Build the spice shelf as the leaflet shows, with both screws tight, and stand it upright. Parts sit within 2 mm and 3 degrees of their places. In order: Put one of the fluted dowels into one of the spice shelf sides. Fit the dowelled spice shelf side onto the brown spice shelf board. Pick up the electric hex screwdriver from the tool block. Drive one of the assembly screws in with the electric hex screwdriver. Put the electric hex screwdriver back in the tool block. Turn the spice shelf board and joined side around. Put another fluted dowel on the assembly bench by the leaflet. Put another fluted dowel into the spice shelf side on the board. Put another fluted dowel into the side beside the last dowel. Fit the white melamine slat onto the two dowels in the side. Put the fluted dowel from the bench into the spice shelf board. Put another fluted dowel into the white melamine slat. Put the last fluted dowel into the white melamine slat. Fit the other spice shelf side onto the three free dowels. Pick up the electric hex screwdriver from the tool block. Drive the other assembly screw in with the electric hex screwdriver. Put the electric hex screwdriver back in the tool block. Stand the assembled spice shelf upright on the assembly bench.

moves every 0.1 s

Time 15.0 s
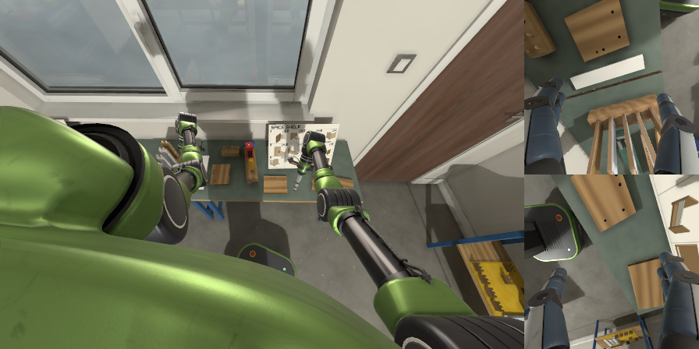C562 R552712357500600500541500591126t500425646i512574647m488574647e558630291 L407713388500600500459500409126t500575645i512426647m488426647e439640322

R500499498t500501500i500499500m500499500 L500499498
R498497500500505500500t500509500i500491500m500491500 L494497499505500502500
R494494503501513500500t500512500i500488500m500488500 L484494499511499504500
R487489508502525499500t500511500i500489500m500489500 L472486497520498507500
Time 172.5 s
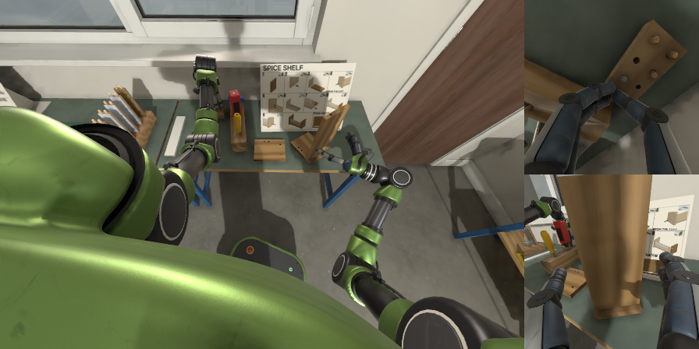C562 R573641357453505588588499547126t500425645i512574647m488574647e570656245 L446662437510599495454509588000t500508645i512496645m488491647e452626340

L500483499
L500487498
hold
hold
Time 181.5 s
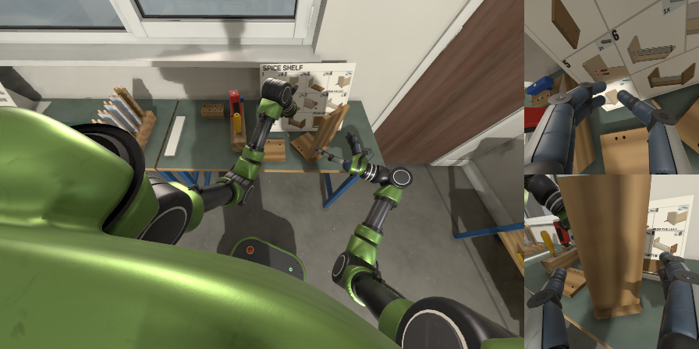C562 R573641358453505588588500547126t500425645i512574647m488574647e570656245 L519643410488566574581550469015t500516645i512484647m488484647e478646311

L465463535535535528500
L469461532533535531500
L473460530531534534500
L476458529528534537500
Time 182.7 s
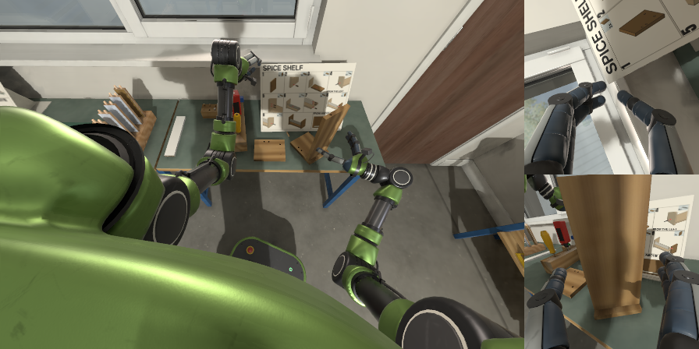C562 R573641358453505588588499547126t500425645i512574647m488574647e570656245 L493613440552535578448585496015t500516645i512484647m488484647e464634332

L442515519494539540500
L437522516493540540500
L433527512492541539500
L430533508491541538500
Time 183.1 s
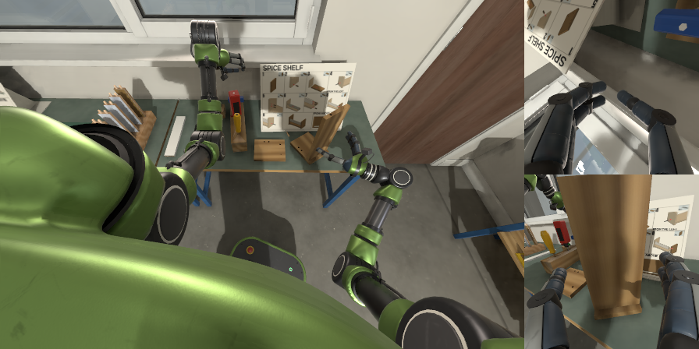C562 R573641357453505588588499547126t500425645i512574647m488574647e570656245 L475621446558565549420556521015t500516645i512484647m488484647e455622342

L427538504491541538500
L427542501491541537500
L428545498491541536500
L433549496491538534500
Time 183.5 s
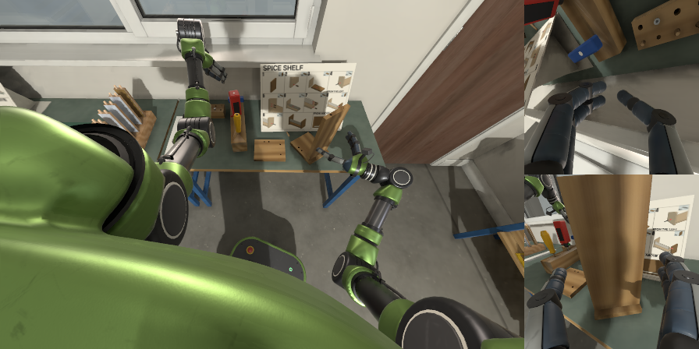C562 R573641357453505588588499547126t500425645i512574647m488574647e570656244 L451634446543589518421527555015t500516645i512484647m488484647e448614348

L439553495491534531500
L453553495493528526500
L465551496494521520500
L479546497497514513500
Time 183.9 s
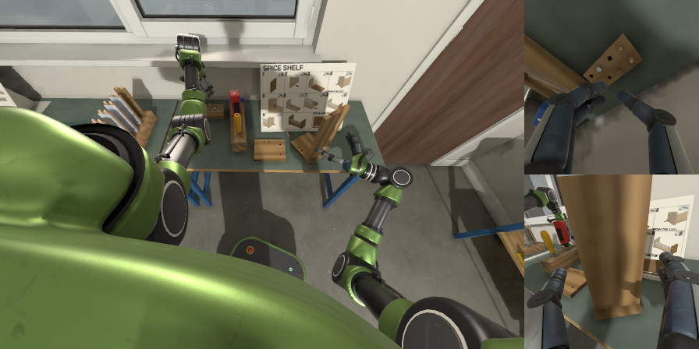C562 R573641357453505588588499547126t500425645i512574647m488574647e570656244 L433651445517599499437511577015t500516645i512484647m488484647e445613348

L490539498
L496526498500503503500
hold
hold
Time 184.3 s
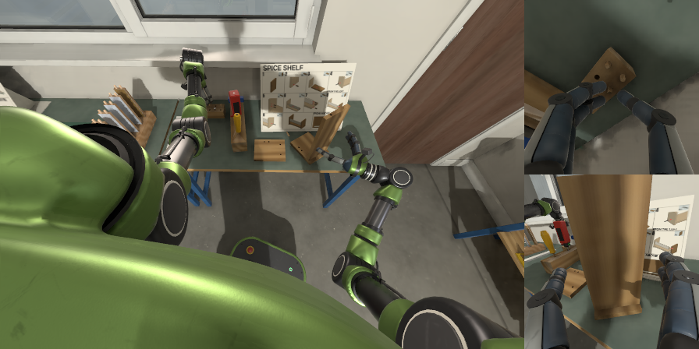C562 R573641357453505588588499547126t500425645i512574647m488574647e570656244 L430662445511599496442509581015t500516645i512484647m488484647e445615347

hold
hold
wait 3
L502498498
hold
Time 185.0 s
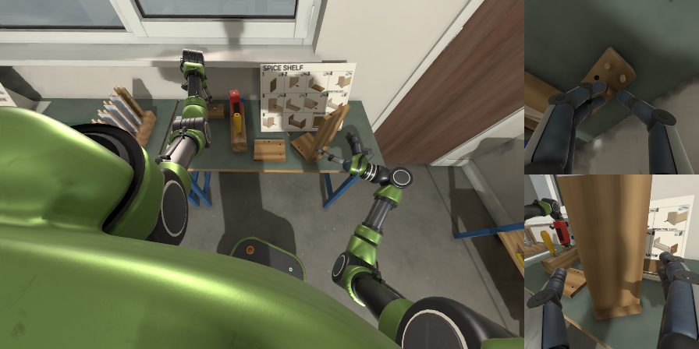C562 R573641357453505588588499547126t500425645i512574647m488574647e570656244 L431662445511599497442509581015t500516645i512484647m488484647e445615347

hold
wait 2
L501503497500501500500
L502508495
L503513495
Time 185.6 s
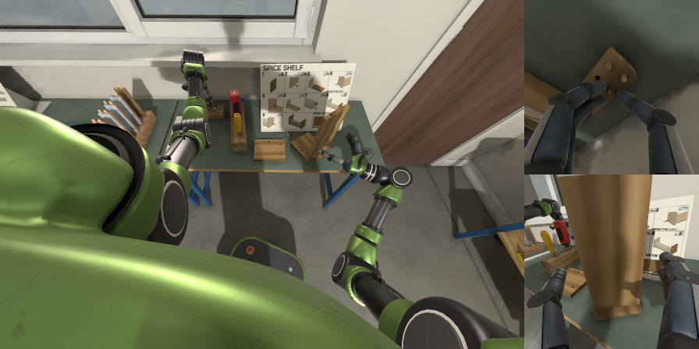C562 R573641357453505588588499547126t500425645i512574647m488574647e570656245 L431663444511599497442509581015t500516645i512484647m488484647e445616346

L502514496500501500500
L501510498
hold
Lt500501501
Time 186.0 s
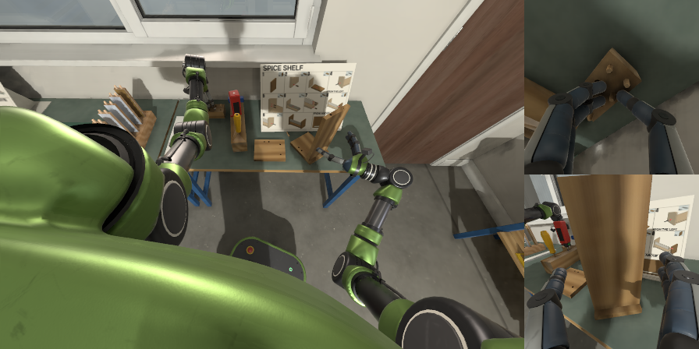C562 R573641358453505588588499547126t500425645i512574647m488574647e570656245 L431666444511599497443509582014t500515645i512484647m488484647e446617346

hold
hold
L501498499t500502501
L501496499
L501498500t500503502
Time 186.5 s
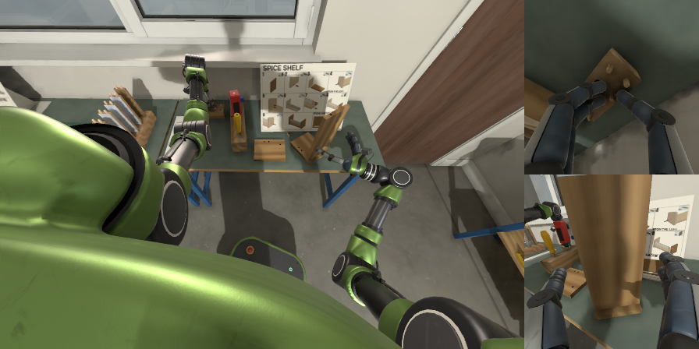C562 R573641358453505588588499547126t500425645i512574647m488574647e570656245 L431666444511599497443509582014t500516645i512484647m488484647e446617346

L500500500
L500501499
L500502499
hold
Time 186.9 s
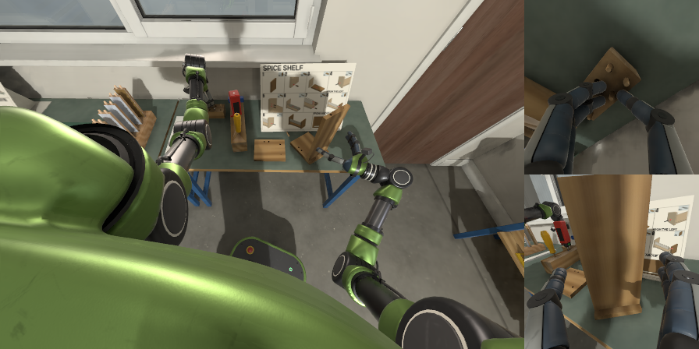C562 R573641358453505588588499547126t500425645i512574647m488574647e570656245 L431666444511599497443509582014t500516646i512484647m488484647e445616346

Lt500503500
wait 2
Lt500504501
hold
Lt500499501i500504500m500504500
Lt500497501i500505500m500505500
Lt500496501i500505500m500505500
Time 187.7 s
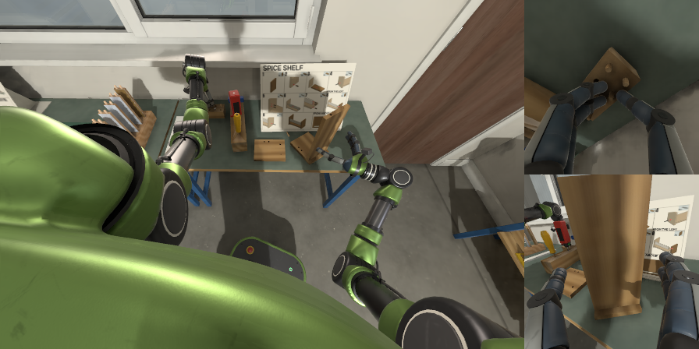C562 R573641358453505588588499547126t500425645i512574647m488574647e570656245 L431666444511599497443509582011t500515645i512487647m488487647e446616346

Lt500495500i500505500m500505500
Lt500495500i500505500m500505500
Lt500494500i500505500m500505500
Lt500499500i500505500m500505500
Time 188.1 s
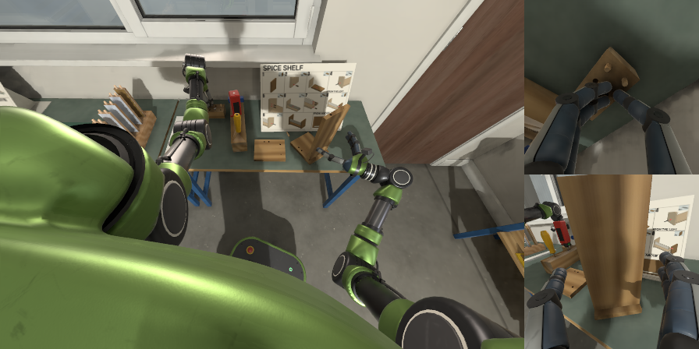C562 R573641358453505588588499547126t500425645i512574647m488574647e570656245 L431666445511599497443509582002t500511646i512492647m488491647e446616346

Lt500497499i500502499m500502499
Lt500495497i500502498m500504497
Lt500494497i500502498
Lt500492497i500504498m500507497
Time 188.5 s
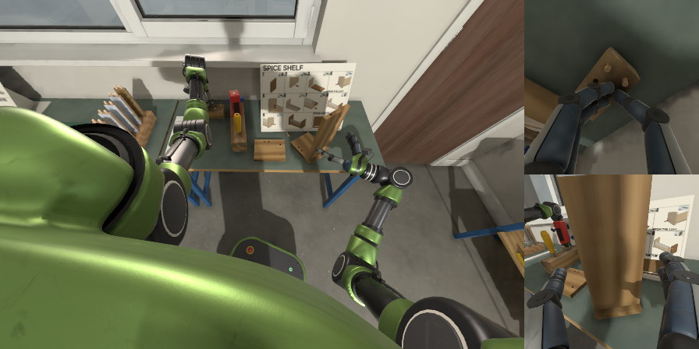C562 R573641358453505588588499547126t500425645i512574647m488574647e570656245 L431666444511599497443509582000t500509645i512495645m488492647e446616346

Lt500494498i500503499
hold
Lt500497499i500501500m500506498
Lt500499499i500500501m500502499
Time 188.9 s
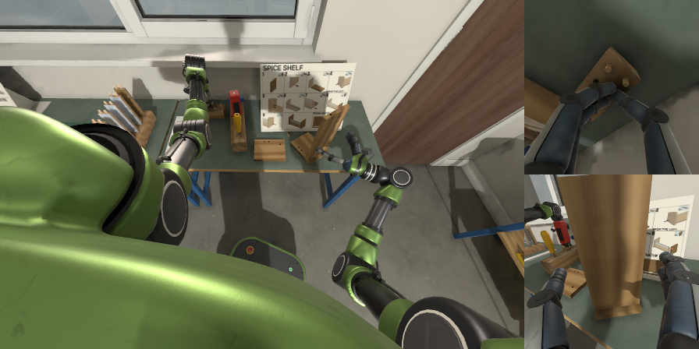C562 R573641358453505588588499547126t500425645i512574647m488574647e570656245 L431666444511599497443509582000t500508645i512497645m488492647e446616346

Lt500501500i500499500m500499500
Lt500502500i500497500m500498500
Lt500504500i500496500m500497500
Lt500505500i500495500m500496500
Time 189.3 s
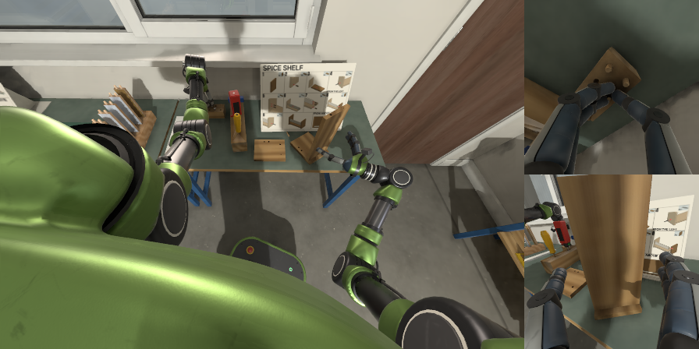C562 R573641358453505588588499547126t500425645i512574647m488574647e570656245 L431666444511599497443509582000t500509644i512495645m488489647e446616346

Lt500508501i500492501m500494500
Lt500509502i500492501m500496500
Lt500510502i500493501
Lt500509502
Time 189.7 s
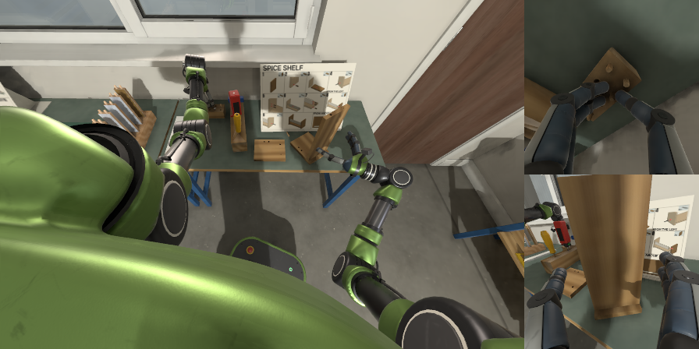C562 R573641358453505588588499547126t500425645i512574647m488574647e570656245 L431666444511599497443509582012t500514644i512487646m488485647e445616346

L500500499t500508502
L500497499t500507502
L500496499
L500498498t500505502
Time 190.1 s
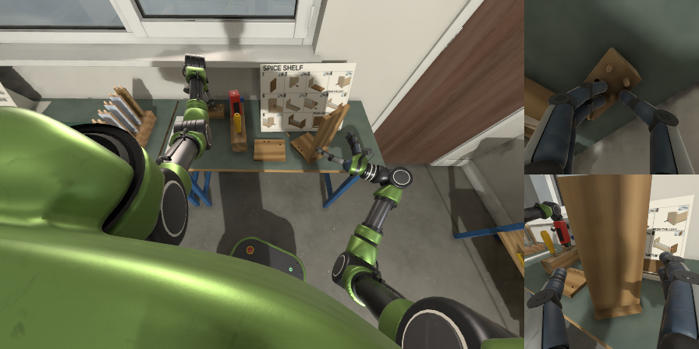C562 R573641358453505588588499547126t500425645i512574647m488574647e570656245 L431666444511599496443509582018t500520645i512485646m488484647e446616346

L500501498
L500502498t500501501
Lt500500501
Lt500499501
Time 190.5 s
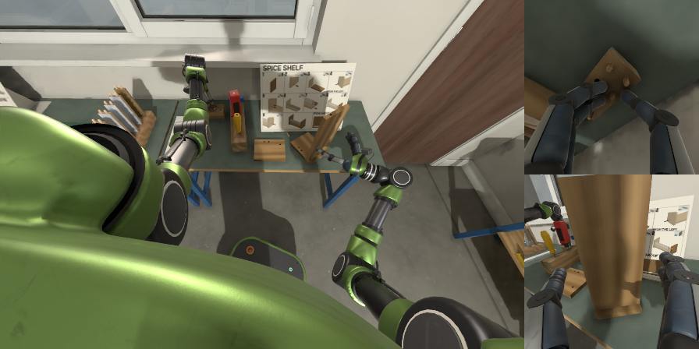C562 R573641358453505588588499547126t500425645i512574647m488574647e570656245 L431666444511599497443508582019t500521646i512485646m488484647e446617346

Lt500499500
L500503498t500498500
hold
Lt500498500
Lt500498500
Lt500498500
L501502497t500498499
L500499497t500498499
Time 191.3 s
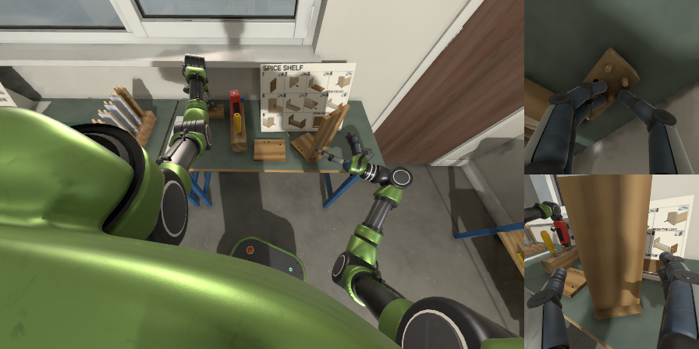C562 R573641358453505588588499547126t500425645i512574647m488574647e570656245 L431666444510599497443508582016t500518646i512485646m488484647e445617346

L500496497
L500497497t500499500
L500500498
hold
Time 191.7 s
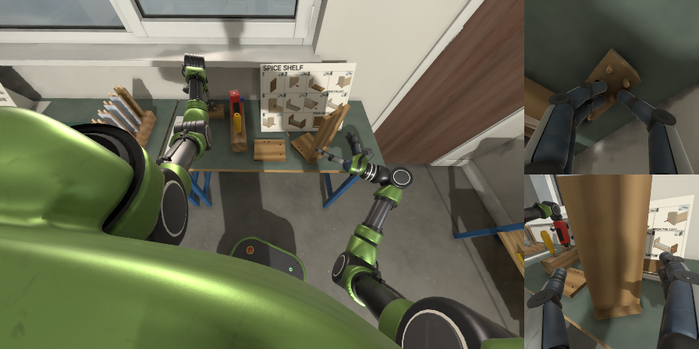C562 R573641357453505588588499547126t500425645i512574647m488574647e570656245 L431666443511599496443509582015t500517645i512485646m488484647e445617346

L501501499
hold
hold
L501497499
L501495500
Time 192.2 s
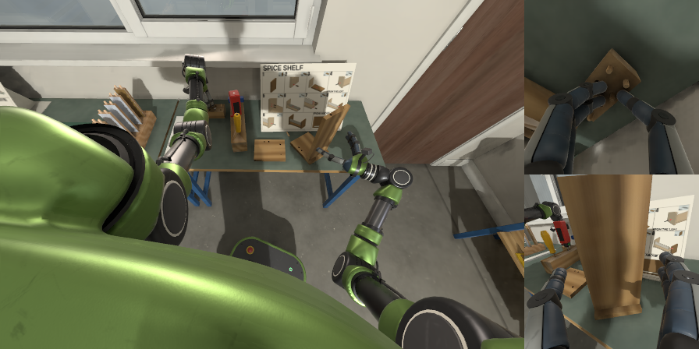C562 R573641358453505588588499547126t500425645i512574647m488574647e570656245 L431666444511599496443509582014t500516645i512485646m488484647e446617346

L500497500
L500500500
L500502499
hold
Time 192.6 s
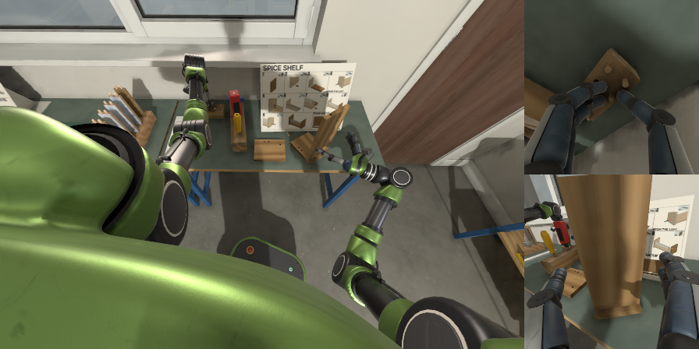C562 R573641357453505588588499547126t500425645i512574647m488574647e570656245 L431666444511599497443509582014t500516645i512485646m488484647e445616346

hold
Lt500496500i500503500m500505499
Li500504500m500506499
Lt500496500
Lt500496500i500504500m500505500
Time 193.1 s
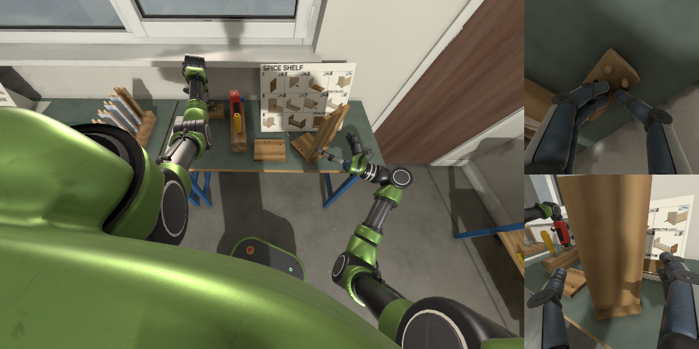C562 R573641357453505588588499547126t500425645i512574647m488574647e570656245 L431666444511599497443509582007t500513645i512488646m488490646e445616346

Lt500496500i500504500m500504500
Lt500501500i500504500m500504500
Li500504500m500499500
Li500504500m500499500
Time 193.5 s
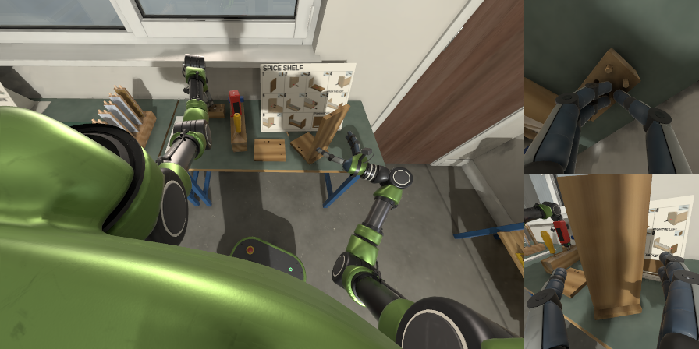C562 R573641358453505588588499547126t500425645i512574647m488574647e570656245 L431666444511599496443509582003t500512645i512493646m488491647e445616346

Lt500499500i500499500m500501500
Lt500496499i500501499m500504499
Lt500494498i500502498m500506498
hold
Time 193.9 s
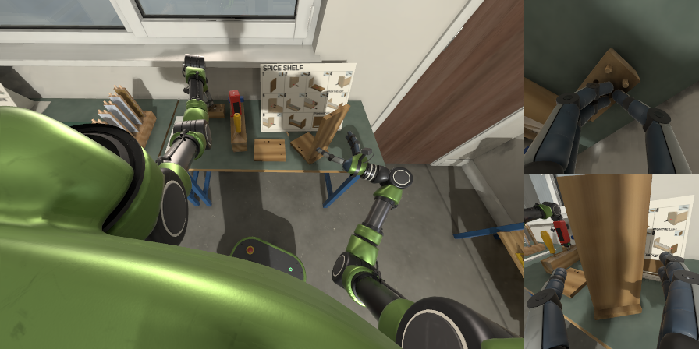C562 R573641357453505588588499547126t500425645i512574647m488574647e570656245 L431666444511599496443509582000t500509644i512494645m488492647e445616346

hold
Lm500506498
hold
hold
L500497499
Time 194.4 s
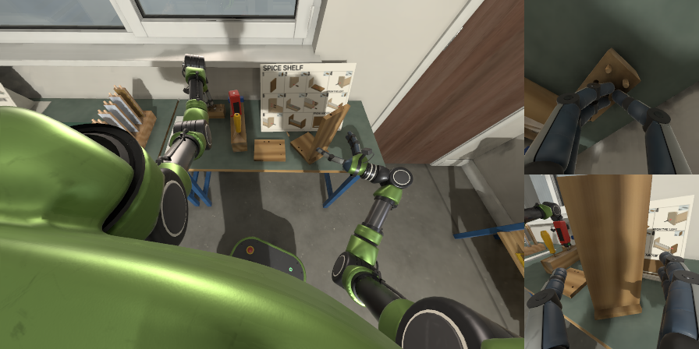C562 R573641357453505588588499547126t500425645i512574647m488574647e570656245 L431666444511599496443509582000t500509644i512495645m488492647e445617346

L500495499
L500494499
L500493499
L501492499
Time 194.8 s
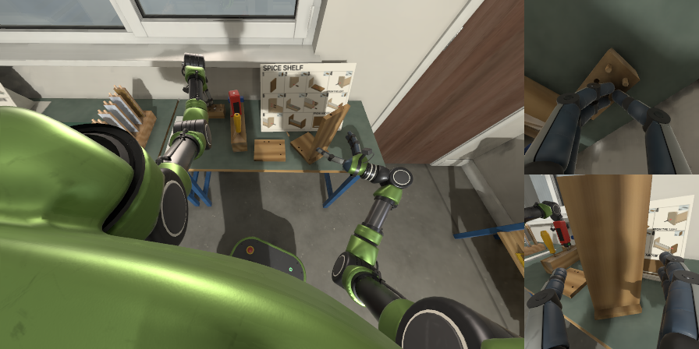C562 R573641357453505588588499547126t500425645i512574647m488574647e570656244 L431665444511599496443509582000t500509644i512495645m488492647e445616346

L501491498
L501488498
L500485498
L500483498
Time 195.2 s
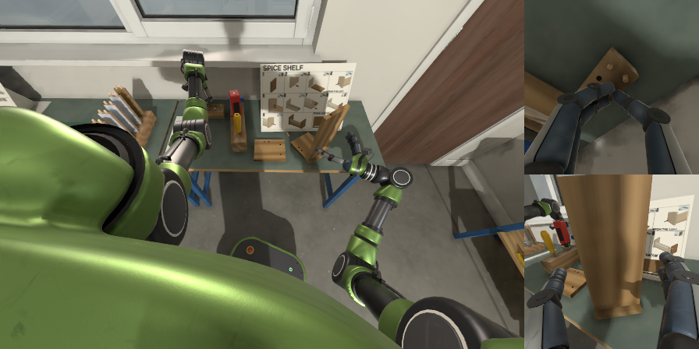C562 R573641357453505588588499547126t500425645i512574647m488574647e570656244 L431662444511599496443509582000t500509644i512495645m488492647e445616346

L500482499
hold
L501492498
hold
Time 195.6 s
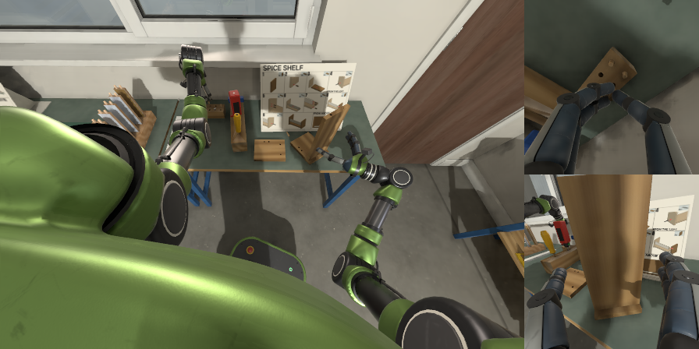C562 R573641357453505588588499547126t500425645i512574647m488574647e570656245 L431658444511599497443509582000t500509644i512495645m488492647e445615347

hold
hold
L499492499500498500500
L496486499501495500500
L488483498502487500500
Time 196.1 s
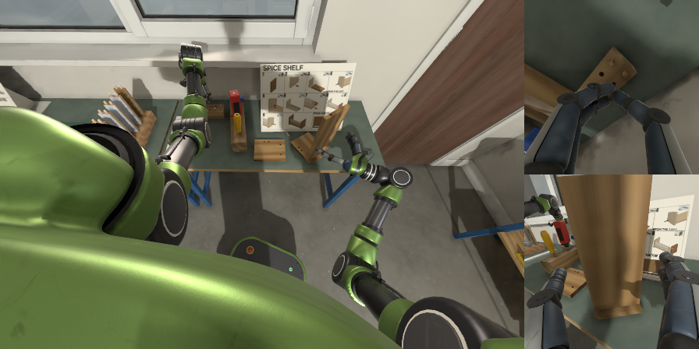C562 R573641357453505588588499547126t500425645i512574647m488574647e570656244 L431656444511599497442509581000t500509644i512495645m488492647e445615347

L480486496504478500500
L470491494505466499500
L463496492507455498500
L460502491508445497500
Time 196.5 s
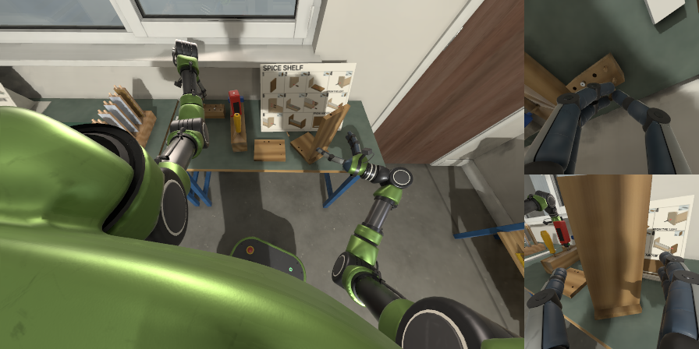C562 R573641357453505588588499547126t500425645i512574647m488574647e570656245 L423653443512599505420507559000t500509644i512495645m488492647e443615346

L462507490508439496500
L465511489508436494500
L468513489508434493500
L472513490508434492500
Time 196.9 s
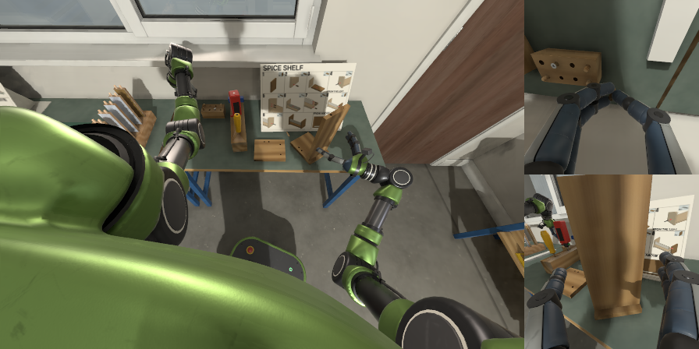C562 R573641357453505588588499547126t500425645i512574647m488574647e570656245 L411656441509597521401510496000t500509644i512495645m488492647e440615346

L475513491507435491500
L478511492507437489500
L481509493507439488500
L486507494506443488500
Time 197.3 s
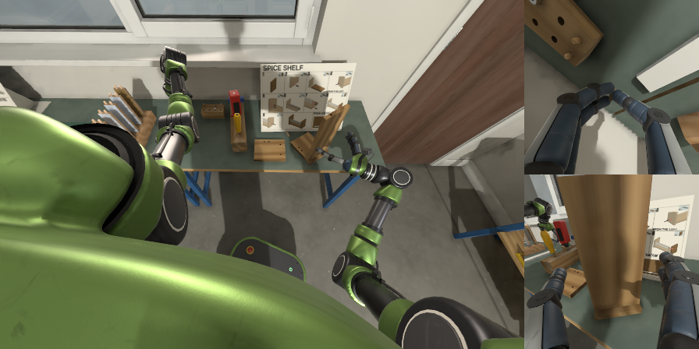C562 R573641357453505588588499547126t500425645i512574647m488574647e570656245 L404661439501594533428524435000t500509644i512495645m488492647e436610348

L489504495505445488500
L493501498505444486500
L496499499506443485500
L499497500506446485500
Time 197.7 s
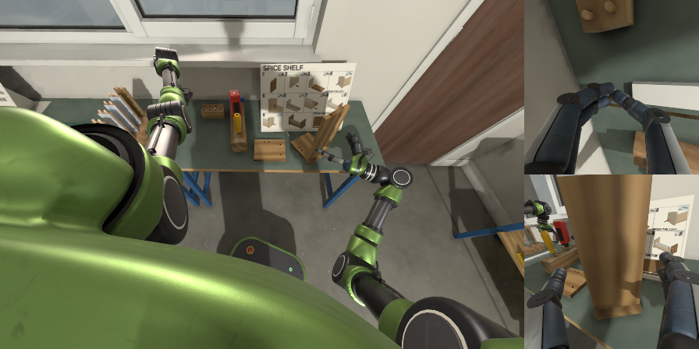C562 R573641357453505588588499547126t500425645i512574647m488574647e570656244 L400662439493592537483536408000t500509644i512495645m488492647e431602351

L502495500505452486500
L506491502505454486500
L510488503505453485500
L517483505505450483500t500497499m500507497
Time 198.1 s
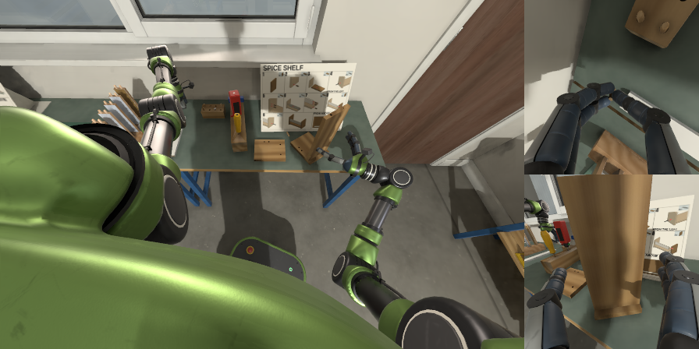C562 R573641357453505588588499547126t500425645i512574647m488574647e570656245 L401660440487592537537539416000t500509644i512495645m488492647e428598351

L523479506505447481500
L532472508505445480500
L541467509505444479500
L552460510505445479500
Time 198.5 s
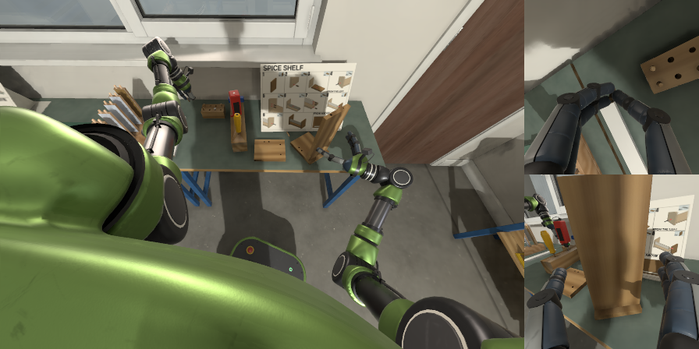C562 R573641357453505588588499547126t500425645i512574647m488574647e570656245 L410653443484593534584531455000t500509644i512495645m488493647e430604349

L560455509505447479500
L566451507504452480500
L570449505503457482500
L572450503503462484500
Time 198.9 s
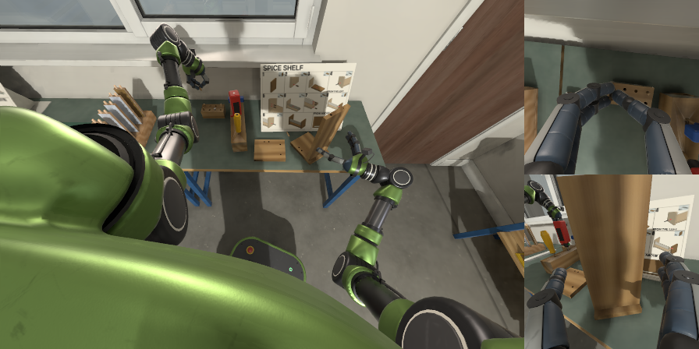C562 R573641357453505588588499547126t500425645i512574647m488574647e570656245 L429639446486594530599512508000t500509644i512495645m488493646e437611348

L574451500502467486500
L575453497501471487500
L576456495500475489500
L576459492500478491500
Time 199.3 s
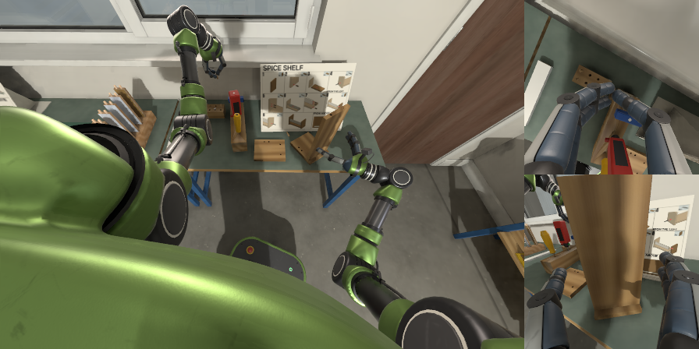C562 R573641357453505588588499547126t500425645i512574647m488574647e570656245 L452624446490596527591498541000t500509644i512495645m488493646e448613348

L576461489499481492500
L575465486499485494500
L573468484498488495500
L572473480498491496500
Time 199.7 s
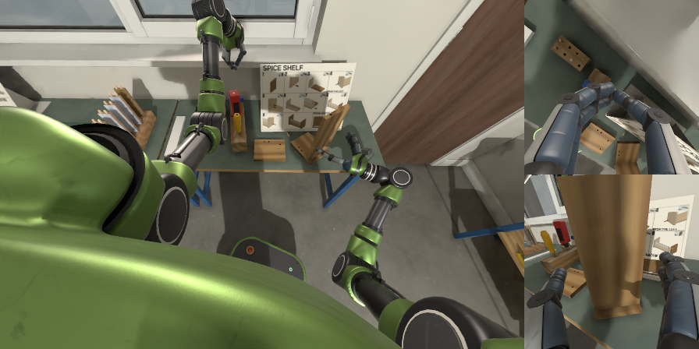C562 R573641357453505588588499547126t500425645i512574647m488574647e570656244 L476613442493597524582492557000t500509644i512495645m488493646e461611349

L571477477497493497500
L570484472496496498500
L567490469496498499500
L560497468495500499500
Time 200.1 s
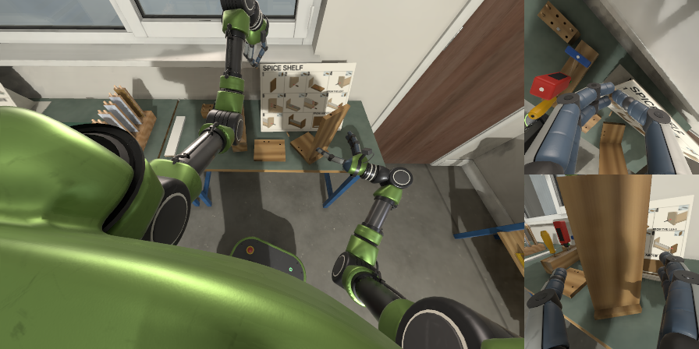C562 R573641357453505588588499547126t500425645i512574647m488574647e570656245 L498607434494598520578492562000t500509644i512495645m488493646e474610348

L552503468495502500500
L547510466495505501500
L547517462494508501500
L547526457493511502500
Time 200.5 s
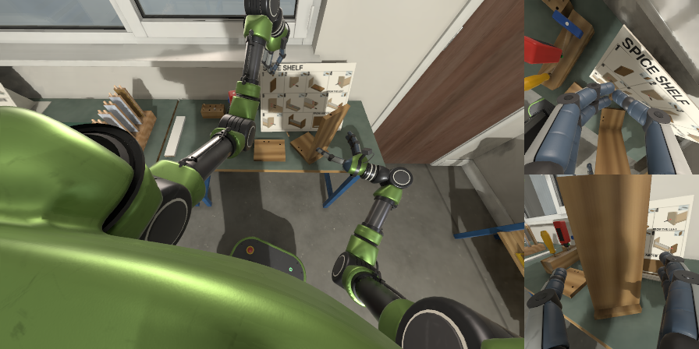C562 R573641357453505588588499547126t500425645i512574647m488574647e570656245 L515609424494599515580496559000t500509644i512495645m488493646e482612344

L546535452492513502500
L541544449492515502500
L536550448491516502500
L531555448491517502500
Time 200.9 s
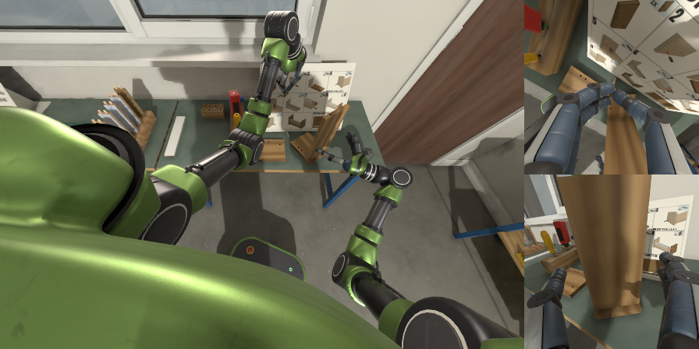C562 R573641357453505588588500547126t500425645i512574647m488574647e570656245 L528622408493599508589503546000t500509644i512495645m488493646e488621336

L528558449491518501500
L527560452491517501500
L527559455491516500500
L528558459492515500500
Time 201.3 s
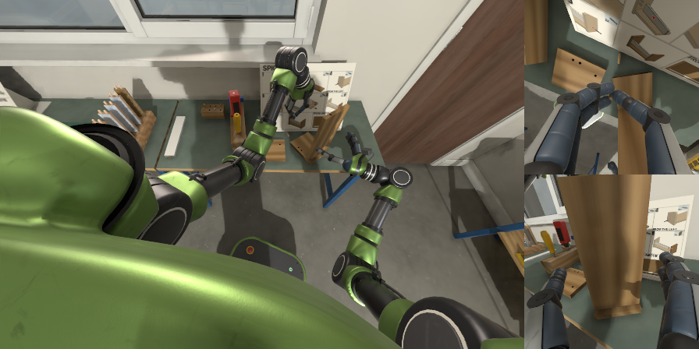C562 R573641358453505588588499547126t500425645i512574647m488574647e570656245 L537641393492600499596508528000t500509644i512495645m488493646e489631326

L526557465492513500500
L522552473494510500500
L516545480496507499500
L510538488498504499500
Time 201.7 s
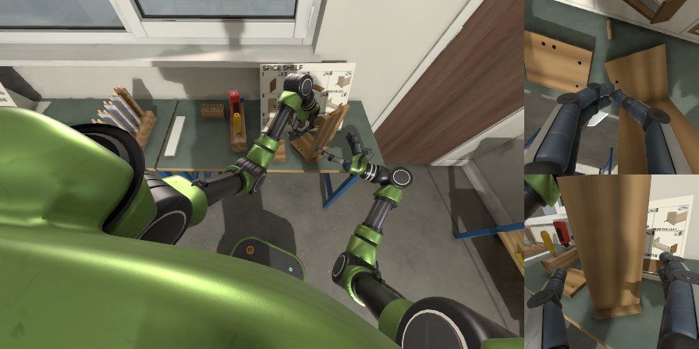C562 R573641358453505588588500547126t500425645i512574647m488574647e570656245 L545658383491599493598510516000t500509644i512495645m488493646e489637319

L505531493
L502521497
hold
hold
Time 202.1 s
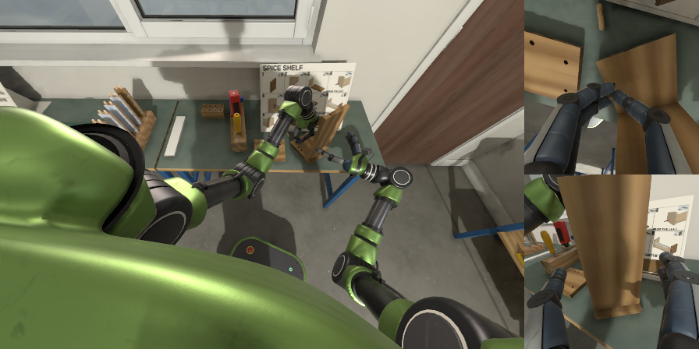C562 R573641358453505588588500547126t500425645i512574647m488574647e570656245 L546666382492599492599509514000t500509644i512495645m488493646e488639316

hold
L499500499
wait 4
L498500500
hold
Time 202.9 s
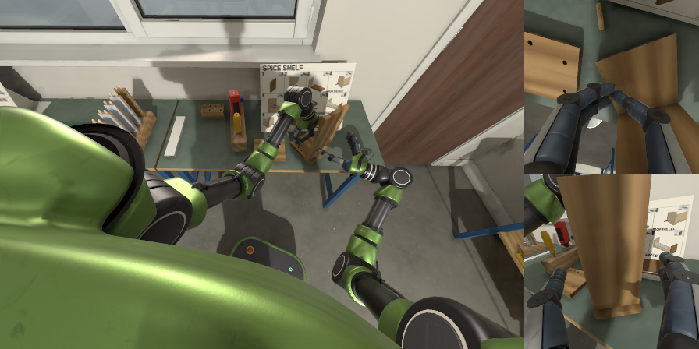C562 R573641358453505588588500547126t500425645i512574647m488574647e570656245 L546667382492599493599509514000t500509644i512495645m488493646e488639316

hold
hold
hold
Lt500498500i500498500
hold
